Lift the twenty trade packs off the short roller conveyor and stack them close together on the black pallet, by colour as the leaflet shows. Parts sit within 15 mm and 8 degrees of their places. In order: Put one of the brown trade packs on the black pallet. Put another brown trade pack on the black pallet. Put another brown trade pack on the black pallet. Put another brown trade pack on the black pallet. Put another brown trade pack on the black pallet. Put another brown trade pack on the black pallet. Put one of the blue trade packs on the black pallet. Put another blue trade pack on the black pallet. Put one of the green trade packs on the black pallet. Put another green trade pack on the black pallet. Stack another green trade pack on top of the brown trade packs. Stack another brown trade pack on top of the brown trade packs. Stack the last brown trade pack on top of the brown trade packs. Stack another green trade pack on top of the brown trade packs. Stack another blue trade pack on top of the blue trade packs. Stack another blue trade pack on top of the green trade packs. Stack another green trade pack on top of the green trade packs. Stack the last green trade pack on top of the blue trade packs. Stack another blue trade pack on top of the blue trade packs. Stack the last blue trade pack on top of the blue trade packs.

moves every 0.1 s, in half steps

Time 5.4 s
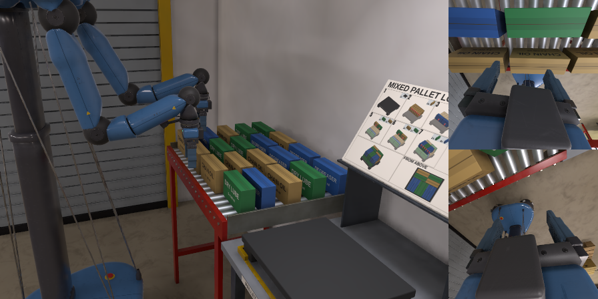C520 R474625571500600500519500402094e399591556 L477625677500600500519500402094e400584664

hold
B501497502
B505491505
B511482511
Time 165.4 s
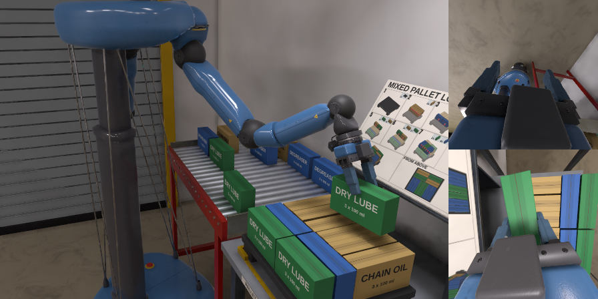C520 R599610484524587458412501452055e527593555 L348657783500600500591500542094e379616712

R524494465502518502500
R519496476502512500500
R512494487500506500500
hold
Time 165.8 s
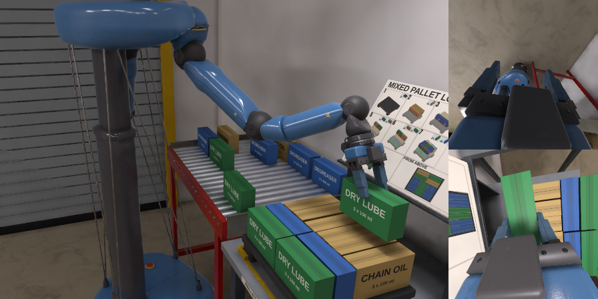C520 R603610479520588457409500459055e531585551 L348657783500600500591500542094e380616712

R500496502
hold
hold
hold
R506496497500504500500
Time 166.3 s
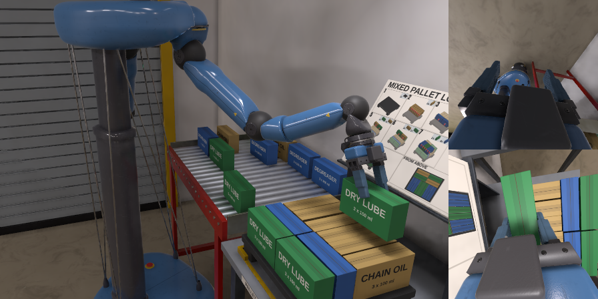C520 R603610479520588457409500459055e531585551 L348657783500600500591500542094e380616712

R513498493500506500500
R517502490500506500500
R520508486500504500500
R522514486500502500500
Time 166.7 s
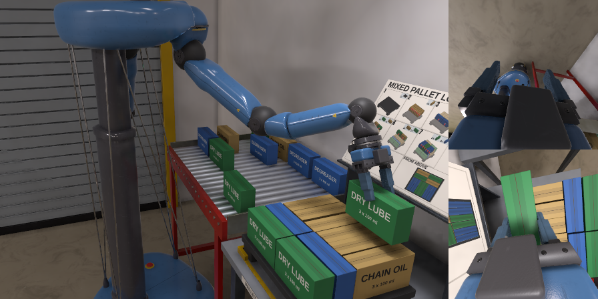C520 R606612477518588456407500463055e535580550 L348657783500600500591500542094e380616712

R521520490
R515520494
R508520497
R506516499
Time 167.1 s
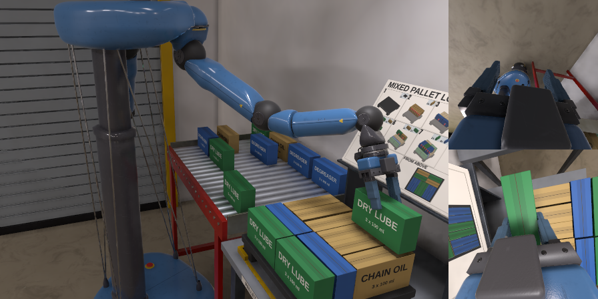C520 R610617475518588456407500463055e537575549 L348657783500600500591500542094e380616712

R504514500
R502510500
R500506500
hold
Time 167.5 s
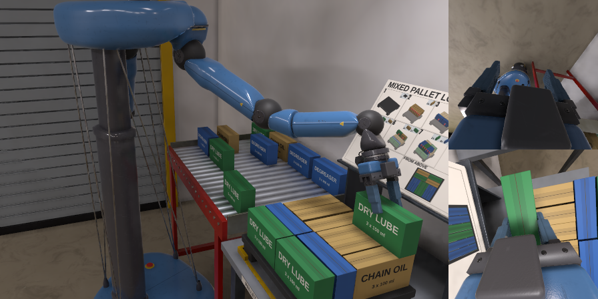C520 R611619475518588456407500463055e537574549 L348657783500600500591500542094e380616712

hold
R500508500500500500515
R500508498500500500506
hold
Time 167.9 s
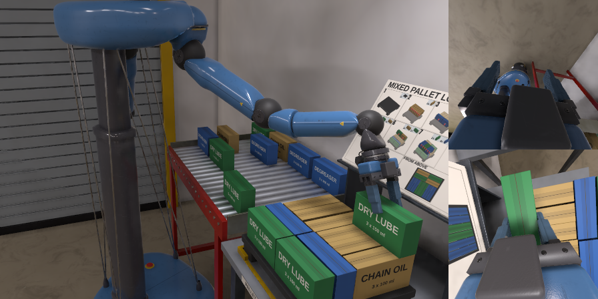C520 R611619475518588456407500463055e537574548 L348657783500600500591500542094e380616712

hold
hold
hold
R498496502
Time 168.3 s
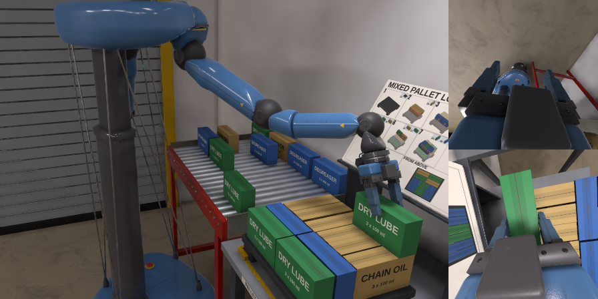C520 R611621474518588456407500463061e537574548 L348657783500600500591500542094e380616712

R498492502
R500490500
R500484500
R500482500
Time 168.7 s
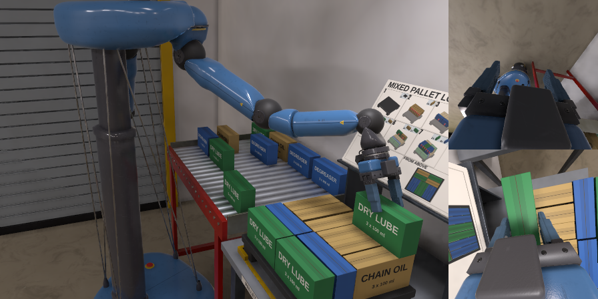C520 R611618475518588456407500463061e537574549 L348657783500600500591500542094e380616712

R500478498
R500472498
R498468500
R500466500
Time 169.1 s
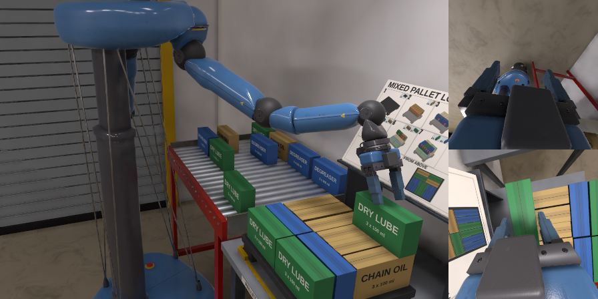C520 R611612474518588456407500463061e538573548 L348657783500600500591500542094e380616712

R500470500
R500476500
R498486500
hold
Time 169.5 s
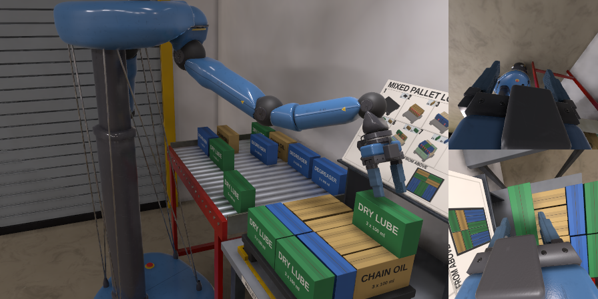C520 R611607474518588456407500463061e538572548 L348657783500600500591500542094e380616712

R500500500
hold
R500498502500500500515
R491498509500496500500
R482498520498490500500
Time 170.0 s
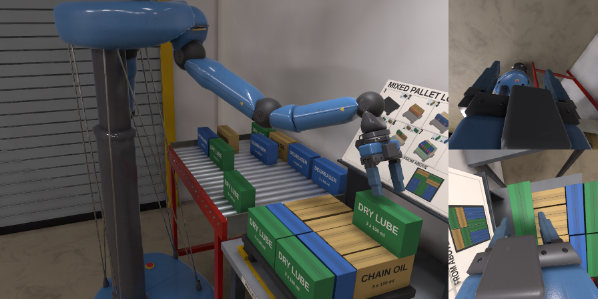C520 R610607476519588456408500461064e537573548 L348657783500600500591500542094e380616712

R468502533498484498500
R459504546498478498500
R447506558498472496500
R440508568496468496500
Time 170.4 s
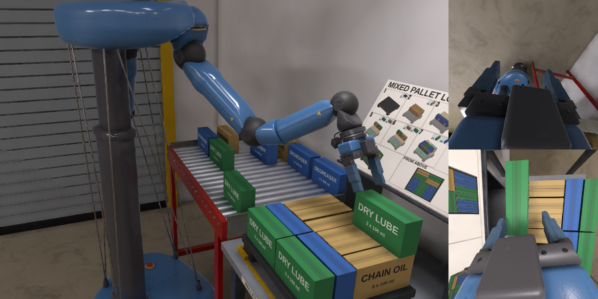C520 R599608487529586459417502445076e528591554 L348657783500600500591500542094e380616712

R437510575496466496500
R440510582498464496500
R442512586500462498500
R444512588500462498500
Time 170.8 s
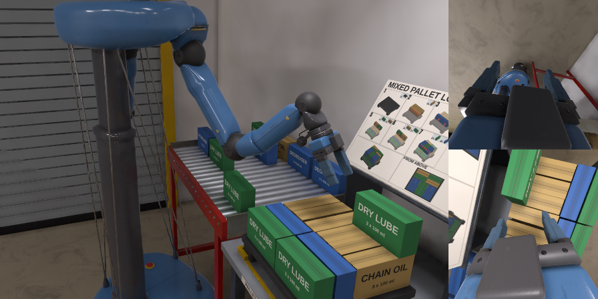C520 R586610505542585467435503424076e514607564 L348657783500600500591500542094e380616712

R449514591500462496500
R453514593500462496500
R455514594502464498500
R459516596502464500500
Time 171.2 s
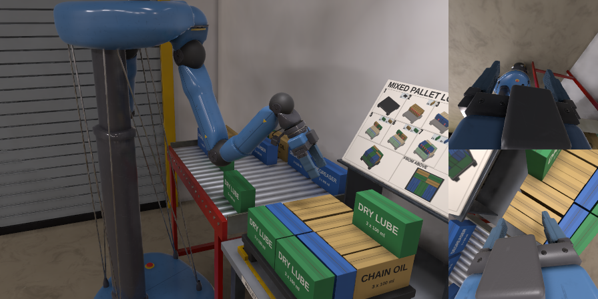C520 R575613525552583480459504409076e501617574 L348657783500600500591500542094e380616712

R462516600502462500500
R466516601502462500500
R472518603502462500500
R474518606502462500500
